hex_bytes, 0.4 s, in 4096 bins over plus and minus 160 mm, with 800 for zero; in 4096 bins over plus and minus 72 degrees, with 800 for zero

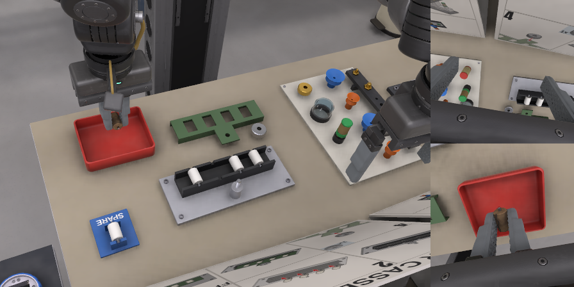R -100 567 476, 0 100 0, -91 0 -41, 16. L 297 456 344, 0 100 0, -94 0 -33, 110. Camera 635, 9 79 61, 99 -12 0

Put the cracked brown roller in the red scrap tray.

7DF820831800800800E82800801800800800800000
